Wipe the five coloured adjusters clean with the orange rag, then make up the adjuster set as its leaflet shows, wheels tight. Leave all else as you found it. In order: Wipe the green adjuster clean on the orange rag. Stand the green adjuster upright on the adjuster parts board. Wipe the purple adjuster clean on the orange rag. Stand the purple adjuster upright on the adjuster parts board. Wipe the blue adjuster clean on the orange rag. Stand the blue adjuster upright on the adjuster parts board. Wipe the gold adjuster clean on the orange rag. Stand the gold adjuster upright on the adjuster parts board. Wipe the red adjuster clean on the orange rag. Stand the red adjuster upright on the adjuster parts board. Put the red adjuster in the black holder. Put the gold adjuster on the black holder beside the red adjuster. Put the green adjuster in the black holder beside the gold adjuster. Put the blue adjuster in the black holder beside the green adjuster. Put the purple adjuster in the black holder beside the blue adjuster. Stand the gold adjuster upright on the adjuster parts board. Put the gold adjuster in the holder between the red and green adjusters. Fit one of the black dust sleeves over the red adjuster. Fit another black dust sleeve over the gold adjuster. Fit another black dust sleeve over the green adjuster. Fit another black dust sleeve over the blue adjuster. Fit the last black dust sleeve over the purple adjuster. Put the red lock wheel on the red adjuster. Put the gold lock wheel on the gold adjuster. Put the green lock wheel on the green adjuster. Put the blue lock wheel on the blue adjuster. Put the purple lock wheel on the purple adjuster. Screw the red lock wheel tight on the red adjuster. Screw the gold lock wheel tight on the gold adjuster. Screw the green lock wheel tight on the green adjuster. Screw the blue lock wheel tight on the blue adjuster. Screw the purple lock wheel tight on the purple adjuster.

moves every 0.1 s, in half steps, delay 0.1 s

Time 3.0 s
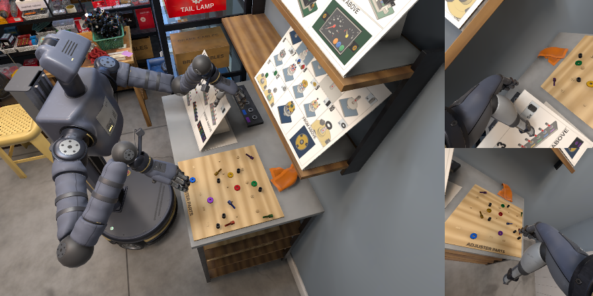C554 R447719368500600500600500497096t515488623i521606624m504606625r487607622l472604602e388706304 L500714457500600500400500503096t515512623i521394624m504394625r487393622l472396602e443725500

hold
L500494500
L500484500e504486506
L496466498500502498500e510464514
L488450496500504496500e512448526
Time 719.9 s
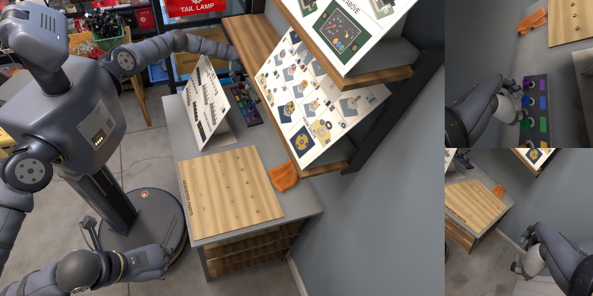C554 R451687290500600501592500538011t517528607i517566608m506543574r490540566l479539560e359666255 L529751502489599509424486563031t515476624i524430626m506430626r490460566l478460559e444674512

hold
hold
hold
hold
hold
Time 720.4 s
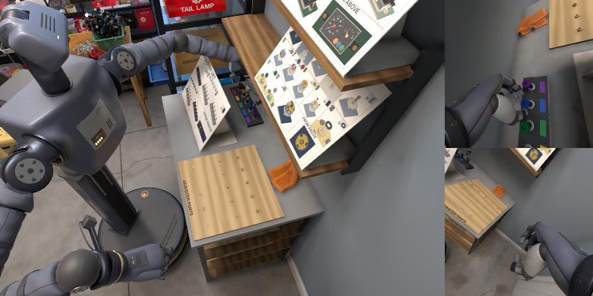C554 R451687290500600501592500539011t517528607i517566608m506543574r490540566l479539560e359666255 L530751502489599509424486563031t515476624i524430626m506430626r490460566l478460559e444674512

L499500502500468500500t500499500i500501500m500501500
L499500502500438500500
L497500501501426498500
L500498500501426498500
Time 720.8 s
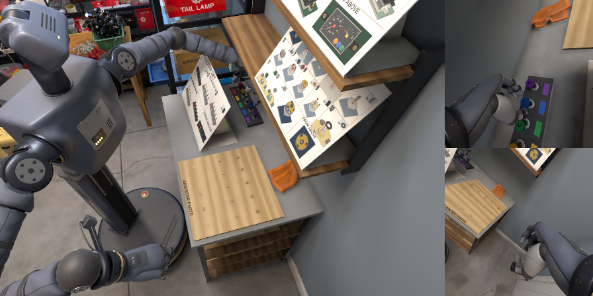C554 R451687290500600500592500539011t517528607i517566608m506543574r490540566l479539560e359666255 L529751502487599505407486533030t515476624i524431626m506431626r490460566l478460559e441670515

L500498500500428500500
L502500501498430499500
L501500503498426499500
L499500504500416500500
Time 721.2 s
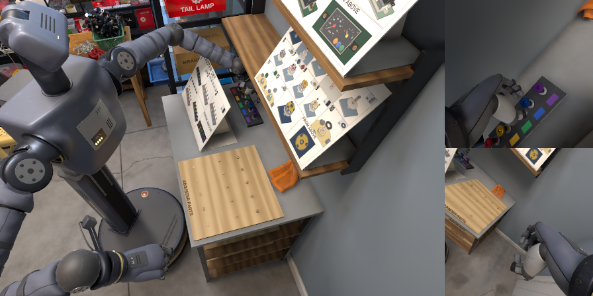C554 R451687290500600500592500538011t517528607i517566608m506543574r490540566l479539560e359666255 L529751502486599497403486481029t515475624i524431626m506431626r490460566l478460559e440668516

L499500502500406500500
L499504502500396500500
L499508502500388500500
L499516502502382501500
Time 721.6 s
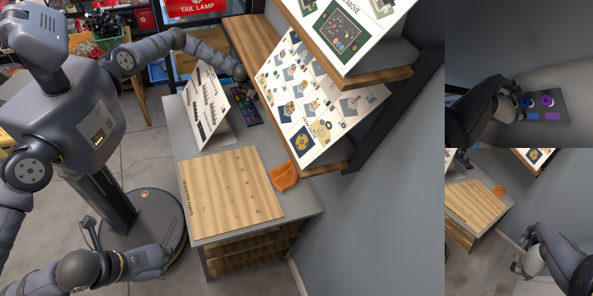C554 R451687290500600500592500538011t517528607i517566608m506543574r490540566l479539560e359666255 L529752503492599488441486421029t515475624i524431626m506431626r490460566l478460559e445674511

L499522502499380502500
L497524501499380502500
L497522501499386502500
L496516499501424503500
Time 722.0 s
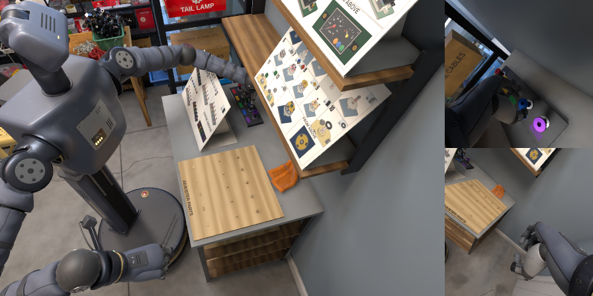C554 R451687290500600500592500538011t517528607i517566608m506543574r490540566l479539560e359666255 L530756504504599486521486403029t515475624i524431626m506431626r490460566l478460559e456685498

L497508497501470503500
hold
hold
L497500501500504500500t500497500i500504500m500504500
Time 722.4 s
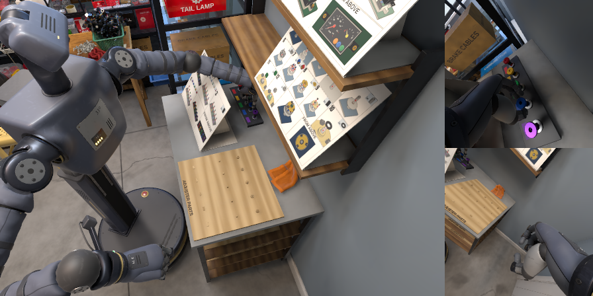C554 R451687290500600500592500539011t517528607i517566608m506543574r490540566l479539560e359666255 L530757503505599487534486407029t515475624i524431626m506431626r490460566l478460559e458686495

L500500500500514500500t500495500i500505500m500505500
L502500501500550500500e479482533
L502500501500588500500t500492498i499504499m500504498r500500499l501500500
L502500501500606500500t501486496i499507498m500507497r500500497l501500498
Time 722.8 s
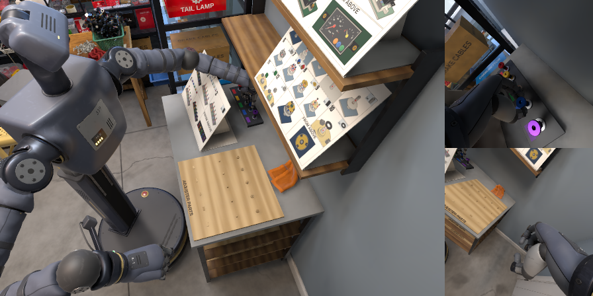C554 R451687290500600501592500539011t517528607i517566608m506543574r490540566l479539560e359666255 L530757503500599487500487401022t516472624i524436626m506435626r490460566l478460559e453683501

L501500498497610501500t501485496m500507497
L503500499498610499500i499507498m500507497r500500497l501500497
L503500497500610500500t500488496r500500497
L501498496500608500500t500489497i499506499m500507498l501500498
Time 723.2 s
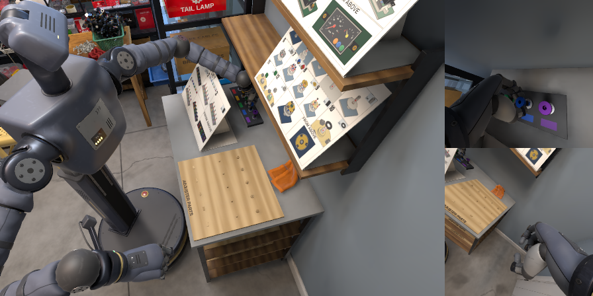C554 R451687290500600501592500539011t517528607i517566608m506543574r490540566l479539560e359666255 L530758503490599491429486431019t516470624i524436625m506435625r490460562l479460556e444676511

L501498496498602499500t500490498i499505499m500506499r500500497l500500498e481464523
L501500498498590499500t500491498l500500498
L501498498498578499500t499492498i499504499m500505499r500499497l500500498
L501500498498572499500t499494498i500503499m500504498l500499498
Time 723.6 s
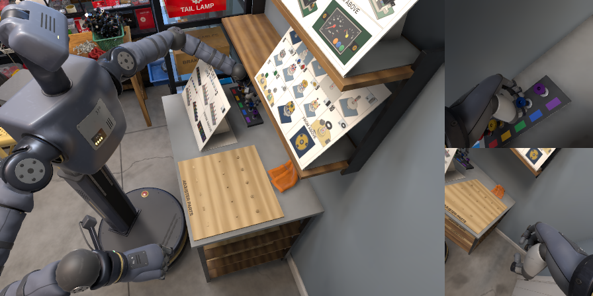C554 R451687290500600501592500538011t517528607i517566608m506543574r490540566l479539560e359666255 L530757503485599499402485490020t516471624i524436625m506435626r490460559l479460554e442671514

L501500498499568497500t499495499i500502500m500503499
L501500498500568500500t499497499i500501500m500502499r500498500l500499500
L498500499500570500500r500499502l500500501
L498500499500576500500i500501499l500500502
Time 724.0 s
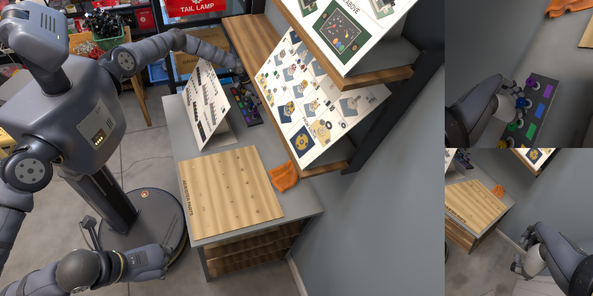C554 R451687290500600501592500538011t517528607i517566608m506543574r490540566l479539560e359666255 L530757503487599506409486539021t515472624i524436626m507435626r490458558l478459553e443674513

L498500499500586500500r500500502
L499500497500592500500t500495499
L498500499500596500500t500492498i499503499m499504498
L498500499500594500500t500489497i499504499m499505498r499499498l500500498
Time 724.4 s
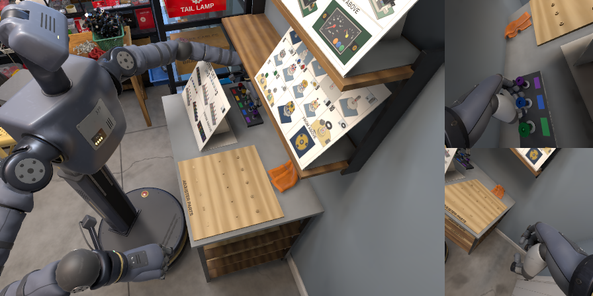C554 R451687290500600500592500539011t517528607i517566608m506543574r490540566l479539560e359666255 L530758503493599512451486586021t515472624i524436625m506435625r490458560l478459554e452681503

L499498497500564500500i499505499l500499498
L499498497502528501500t500488497m500506498r500499497
Lt500490497l500499498
Lt500493498i499503499m500505498r500499498
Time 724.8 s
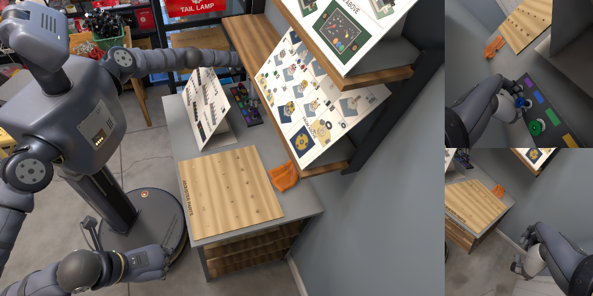C554 R451687290500600500592500539011t517528607i517566608m506543574r490540566l479539560e359666255 L530758502497599513478486597019t515470624i524436625m506435625r490457557l478458552e460682496

Lm500504499
hold
Lt500494499i500503499
L500500500500494500500t500498500i500501500m500501500
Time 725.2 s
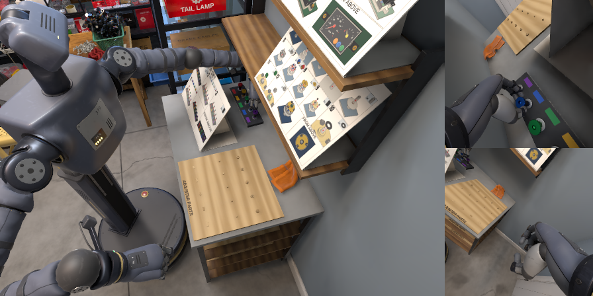C554 R451687290500600501592500538011t517528607i517566608m506543574r490540566l479539560e359666255 L530757502497599514478486597020t515471624i523436625m506435625r490457556l478458551e460682495

L499500502500484500500t500501500i500499500m500499500
L500496504500454500500t500502500i500498500m500498500e457488548
L501492503500422500500t500503500i500497500m500497500
L499488502500408500500
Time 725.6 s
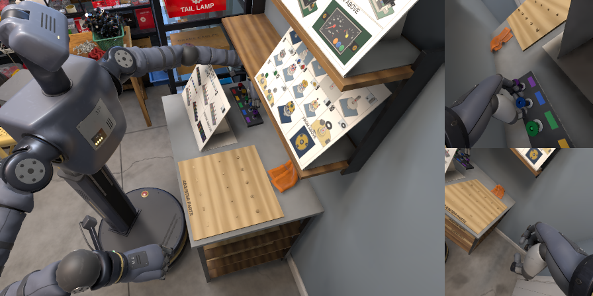C554 R451687290500600501592500539011t517528607i517566608m506543574r490540566l479539560e359665255 L530757503492599513449485585025t515473624i524434625m506433625r490457556l478458551e451680504

L500488500498410499500i500497500r500501501l500501501
L500492500499416497500m500499500r500500503
L503496499499422497500r500502506l501503503
L502498501500426500500t500501500i500499500r500501503l501501504
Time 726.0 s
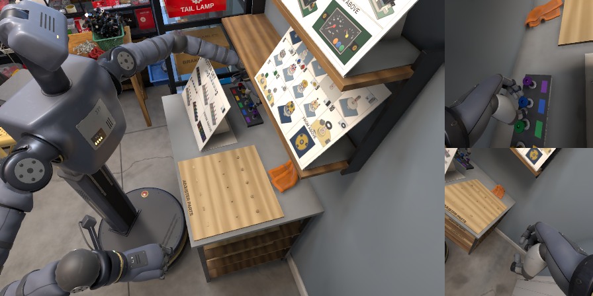C554 R451687290500600501592500539011t517528607i517566608m506543574r490540566l479539560e359665255 L530755503487599506409486539028t515475624i524431625m506431626r490458559l478460552e442672513

L500500500500430500500r500503504l501501503
L499500502498432499500r500502504l500500502
L499500502498428499500l500500502
L501498503500424500500
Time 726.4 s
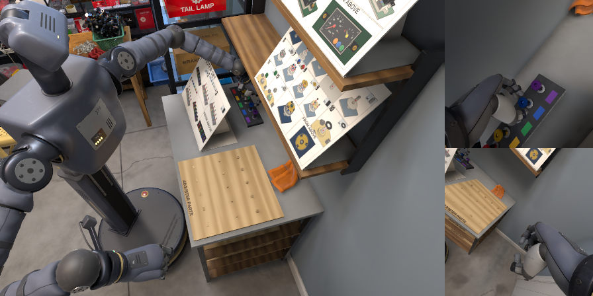C554 R451687290500600500592500538011t517528607i517566608m506543574r490540566l479539560e359665255 L530755503486599498402486489029t515475624i524431625m506431626r490460564l478461556e441670515

L501500503500412500500r500499502l500500502
L501500503500400500500
L499500502500392500500l501500502
L499500504500390500500
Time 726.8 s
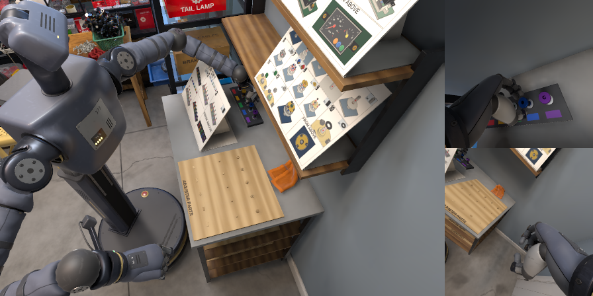C554 R451687290500600500592500538011t517528607i517566608m506543574r490540566l479539560e359665255 L530755503491599489431486429029t515475624i524431625m506431626r490460566l478461558e444674512

L497504503502390501500
L497508501501390503500
L496512499499390502500
L495514496499394502500
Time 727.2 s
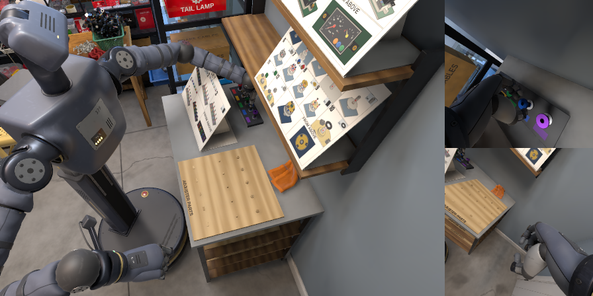C554 R451687290500600500592500538011t517528607i517566608m506543574r490540566l479539560e359665255 L530756504501599486504486401029t515476624i524431625m506431626r490459566l479460559e453683501

L495510496499430502500
L497504497499472502500
hold
hold
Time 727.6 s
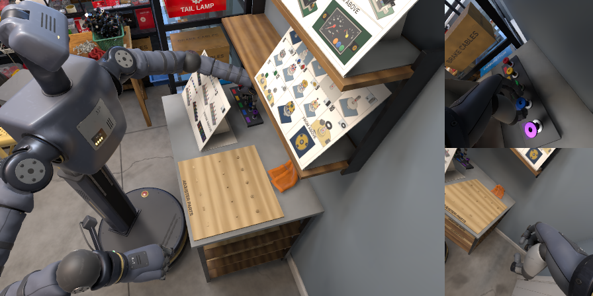C554 R451687290500600500592500538011t517528607i517566608m506543574r490540566l479539560e359665255 L530757503505599487534486407029t515476624i524431625m506431626r490459566l479460559e458686495

hold
L500502500
hold
hold
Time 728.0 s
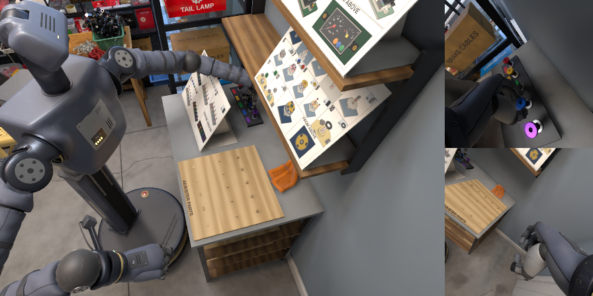C554 R451687290500600501592500538011t517528607i517566608m506543574r490540566l479539560e359665255 L530758503505599487534486407029t515476624i524431625m506431626r490459566l479460559e458686495

hold
L500498500500504500500t500495500i500504500m500505500
L500498500500514500500
L502500501500550500500i500504500
L504500500500586500500t500495499m500503499r500500499
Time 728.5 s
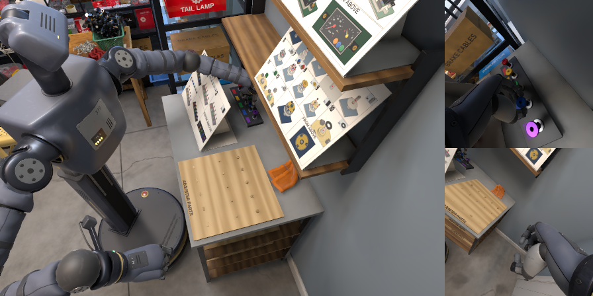C554 R451687290500600501592500538011t517528607i517566608m506543574r490540566l479539560e359665255 L530758503502599486518486403023t515472624i524434625m506435626r490459566l479460559e456686498

L502500501500606500500t501486496i499506498m500506497r500500497l500500498e454464560
L501500498501610498500t502479493i499510497m500509496
L501500498500610500500t501483494i499509497r500500497l501500497
L501498496498608499500t501484495r500500497
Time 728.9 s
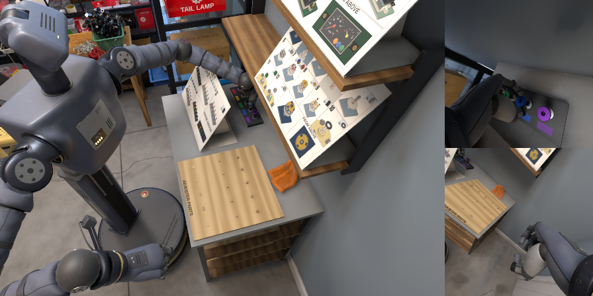C554 R451687290500600501592500539011t517528607i517566608m506543574r490540566l479539560e359666255 L530758503492599489444486418018t516469623i524435625m506436625r490460564l479460557e446678509

L503498497498606499500t500486496r500500497l501499498
L501498496498602499500t500487496i498508498m500507497r500500497l500500498e481466523
L501498496498590499500r500500497l500500498
L501498498498578499500t500488496i499507498m500506498l500500498
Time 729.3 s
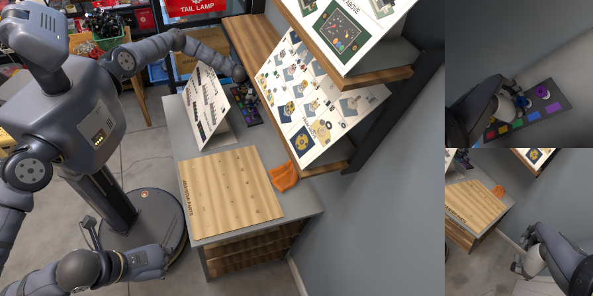C554 R451687290500600500592500539011t517528607i517566608m506543574r490540566l479539560e359666255 L530758503486599497404486477019t516469624i524435625m506437625r490460560l479460554e442672514

L501498498498570499500t500489497r500499497l500499498
L501498498498568499500l500499498
L501498498500568500500t500489497i498506498m500505498
L499500497501572498500r500499499l500499499
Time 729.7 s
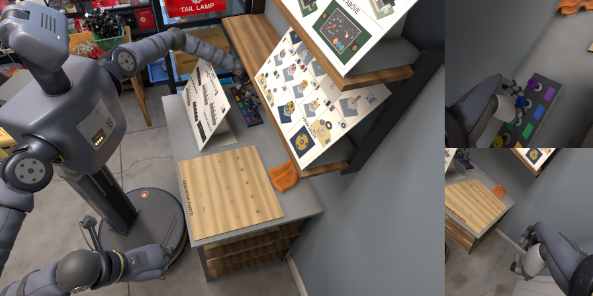C554 R451687290500600501592500538011t517528607i517566608m506543574r490540566l479539560e359666255 L530758503486599504405486527019t516470624i524435625m506437625r490459557l479459552e442673513

L499500497500576500500t500489497i499506499
L499500497500584500500
L499500497500592500500t500490498i499506499m500504499r499499499
L496500499500596500500t500489497m500505498
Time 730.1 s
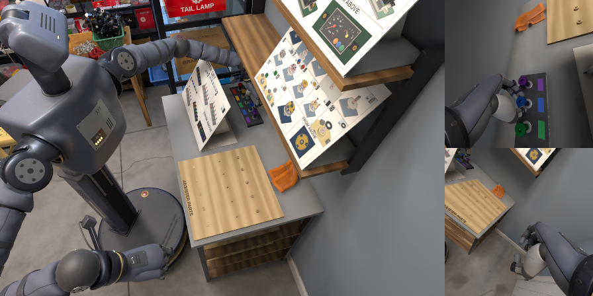C554 R451687290500600500592500538011t517528607i517566608m506543574r490540566l479539560e359666255 L530758502491599511437486576019t515470624i524435625m506436625r490458557l478458551e448680507

L496500500500594500500
L498500499500566500500t500491498m500504499r500499499
L499498497502528501500t500492498i499505499
Lm500503499
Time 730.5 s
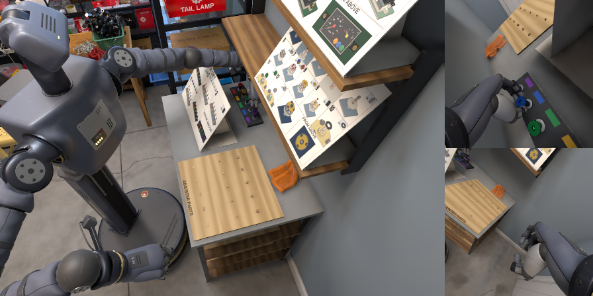C554 R451687290500600500592500538011t517528607i517566608m506543574r490540566l479539560e359666255 L530758502497599513478487597019t515470624i523435625m506436625r490457556l478458551e459682496

Lt499496499i500503499m500502499
Li500502499r500500501l500500501
Lt499497499m501501500r500501502l500501502
Lr500501503
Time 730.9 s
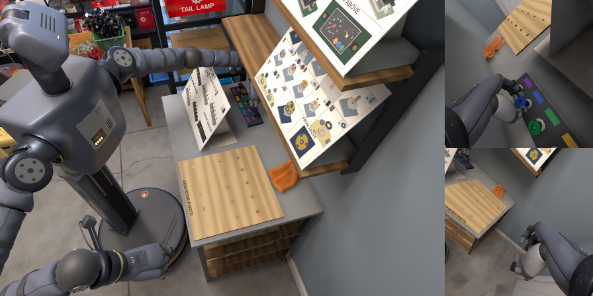C554 R451687290500600500592500539011t517528607i517566608m506543574r490540566l479539560e359666255 L529757502497599514478486597020t515471624i524435625m506436625r490457557l478458552e459682496

L499500502500498500500t500497500i500501500m500501500r500500501
L499500502500492500500t500499500m499501500r500499499l500499499
L501500503500474500500t500501500i500499500m499499500e478494526
L501496503500442500500t500502500i500497500m500498500r500500498
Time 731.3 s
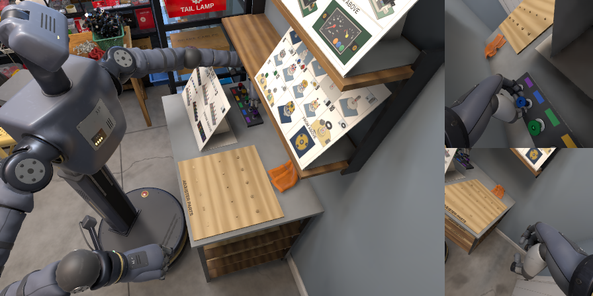C554 R451687290500600501592500538011t517528607i517566608m506543574r490540566l479539560e359666255 L530757502496599514470486594022t515472625i524434625m506435626r490457557l478458552e457682498

L501490503500416500500t500503500i500496500m500496500r500500499
L500486500500406500500
L502488501499408497500t500502500i500499500r500502502l501502502
L503492499499416497500r500501504l500501503
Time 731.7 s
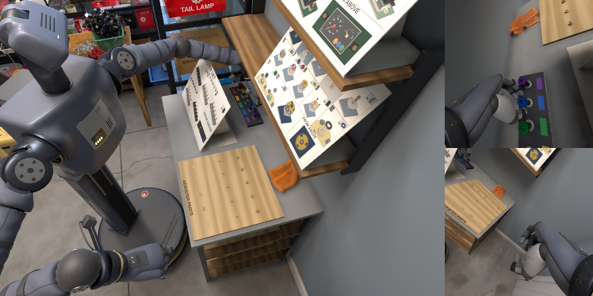C554 R451687290500600500592500539011t517528607i517566608m506543574r490540566l479539560e359666255 L530755503488599509420485558028t515475624i524431625m506432626r490458557l478458552e444676511

L503498499498424499500t500501500m501499500r500501503l501502505
L502500501498428499500r500501506
L499500502500430500500l500500503
L499498502501430498500r500501505l500500502
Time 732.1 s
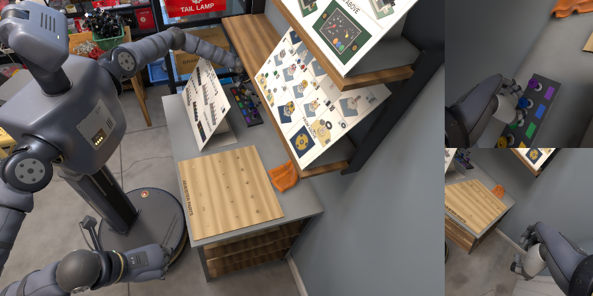C554 R451687290500600500592500538011t517528607i517566608m506543574r490540566l479539560e359666255 L530755503486599502401486508029t515475624i524431625m506431626r490460563l478460557e441671514

L500498500500426500500r500500502l500500502
L499500502500418500500r500500502
L501500503500406500500r500500501
L501500503500396500500
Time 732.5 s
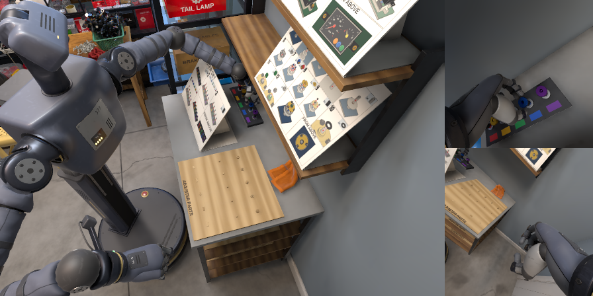C554 R451687290500600500592500538011t517528607i517566608m506543574r490540566l479539560e359666255 L530755503487599493414486452030t515475624i524431625m507431626r490460566l478460559e442672513

L499500502500390500500l501501501
L499502502500390500500
L497506501500390500500
L496510500502390501500
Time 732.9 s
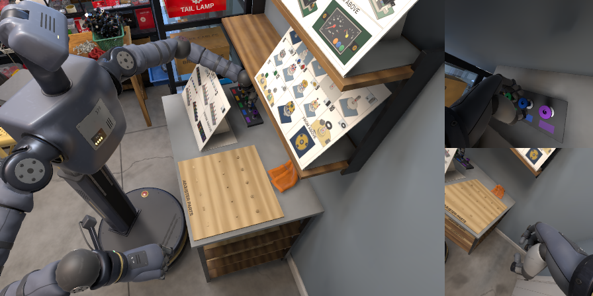C554 R451687290500600500592500538011t517528607i517566608m506543574r490540566l479539560e359666255 L530755503497599486474486404030t515475624i524431625m507431626r490460566l479461560e449681506

L496512499501390503500
L497512497499410502500
L497508497499452502500
hold
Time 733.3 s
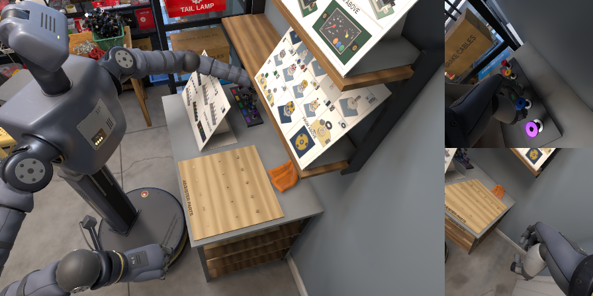C554 R451687290500600500592500538011t517528607i517566608m506543574r490540566l479539560e359666255 L530758503505599487533486407030t515475624i524431625m507431626r490460566l479461560e458687494

hold
L498500499
hold
hold
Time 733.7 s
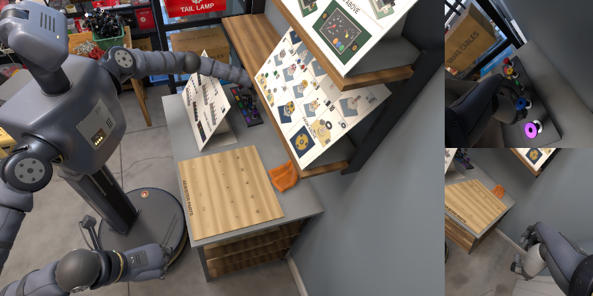C554 R451687290500600500592500539011t517528607i517566608m506543574r490540566l479539560e359666255 L530757503505599487534486407030t515475624i524431625m507431626r490460566l479461560e458687494

L501500498
L501500498
hold
hold
Le503490503
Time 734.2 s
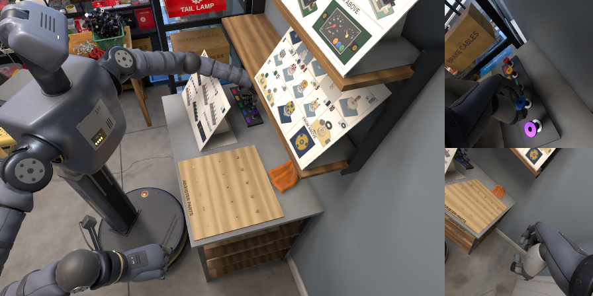C554 R451687290500600500592500538011t517528607i517566608m506543574r490540566l479539560e359666255 L530758503505599487534486407030t515475624i524431625m507431626r490460566l479461560e458687494

Le506482507
Le506480507
Le506480507
hold
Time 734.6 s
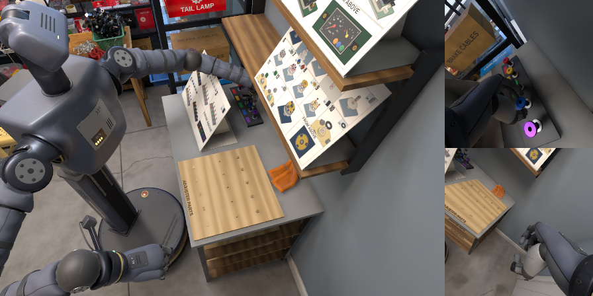C554 R451687290500600500592500539011t517528607i517566608m506543574r490540566l479539560e359666255 L530758503505599487534486407030t515475624i524431625m507431626r490460566l479461560e459683495

hold
hold
Lt500499500m500502500
L500500500500502500500t500495500i500505500m500505500
L500500500500514500500
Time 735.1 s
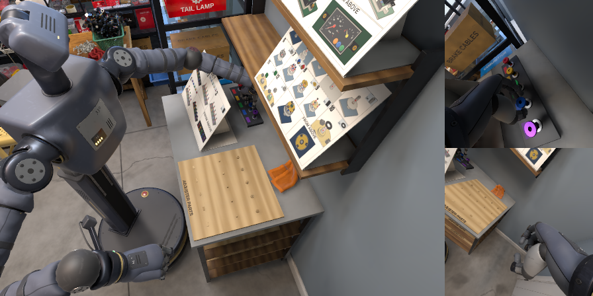C554 R451687290500600501592500538011t517528607i517566608m506543574r490540566l479539560e359666255 L530758503505599487533486407027t515474624i524432625m507433626r490460566l479461560e459683496

L500500500500550500500e480482531
L502500501500586500500t501495498i499501499m500503498r500500499l500500499
L502500501500604500500t501490497i499502499m500505497r500500497l500500497
L503500499500608500500t501490497i499503499m500506498l501500497
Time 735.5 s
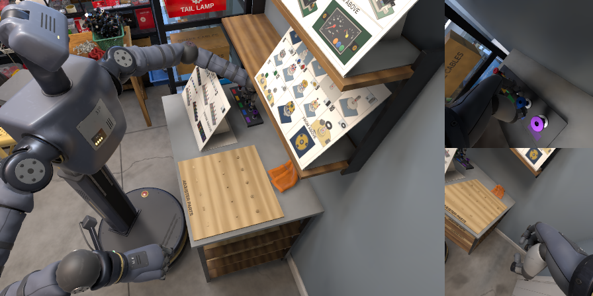C554 R451687290500600501592500539011t517528607i517566608m506543574r490540566l479539560e359666255 L530758503497599487481487403021t516471624i524435625m507435625r490460565l479461559e453678504

L503500499498608499500t500488497i499505499m499507498r500500497
L501500496498606499500t501482495i499508498m499510497r500500497l501499497
L501498496498606499500t501482494m499510496r500500497
L501498496500604500500t500482495i499509498m500511496r500500497l500500498e482468521
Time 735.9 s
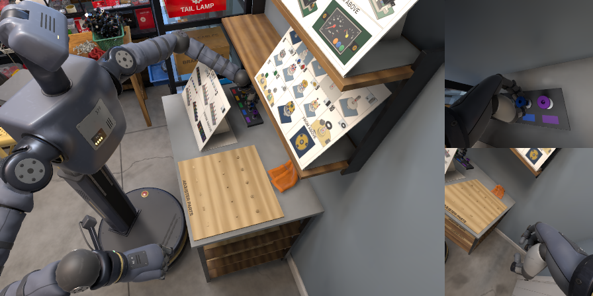C554 R451687290500600501592500539011t517528607i517566608m506543574r490540566l479539560e359666255 L530758502488599492418486445019t516469624i524435625m506435625r490460561l479460555e445672512

L503500497501592498500t500485495i499508498m500510496r500500497l500500498
L503498499499578497500t499488496i499507498m500509497l500500498
L501498498498570499500t500489497i499504499m500507498r500499497l500499498
L500500500498566499500t500491498m500506498
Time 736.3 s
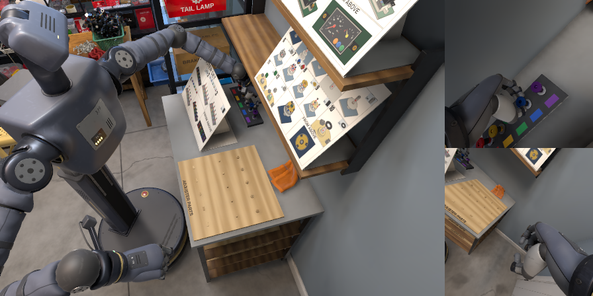C554 R451687290500600501592500538011t517528607i517566608m506543574r490540566l479539560e359666255 L530758502486599501401486502019t515470624i524436625m506435625r491460558l479460553e443669514

L501500498500566500500t500492498i499503499l500499499
L501500498500566500500m501505498r499499499l500499499
L500500496500572500500t500493498i500502499
L499498497500582500500r499499499l500499499e520542473
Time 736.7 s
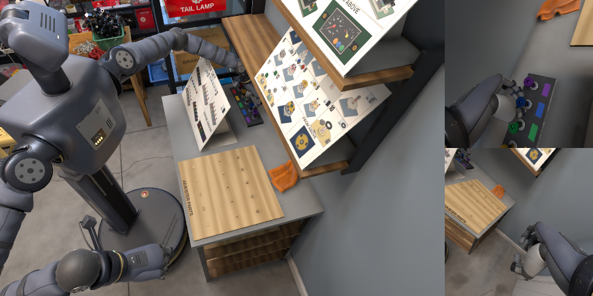C554 R451687290500600500592500538011t517528607i517566608m506543574r490540566l479539560e359666255 L530758502488599507413486548020t514471624i524436625m506435625r490459557l478459551e445673512

L499500497500592500500r500498499
L496502500500602500500t500491498i499503499
L498500499500588500500t500489497i499504499m499506498
L499500497500548500500t500488497
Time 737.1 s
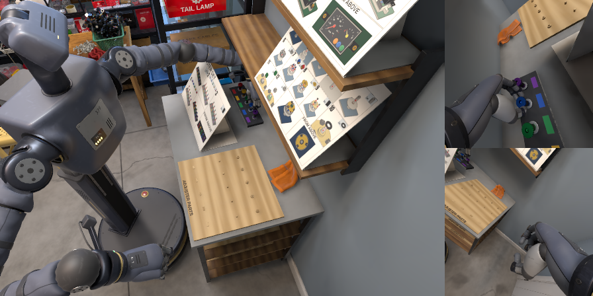C554 R451687290500600500592500538011t517528607i517566608m506543574r490540566l479539560e359666255 L530758502495599512462487591020t514471624i524436625m506435625r490457556l478458551e455681501

Lm500507497
hold
hold
hold
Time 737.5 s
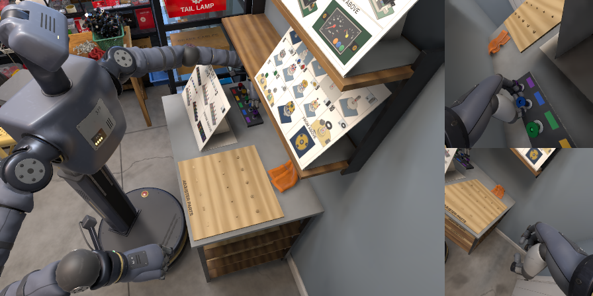C554 R451687290500600500592500539011t517528607i517566608m506543574r490540566l479539560e359666255 L530758502496599513468486594019t514470624i524436625m507435625r490457556l478458551e457681499

hold
L502498501
Lt501490497m499506498
hold
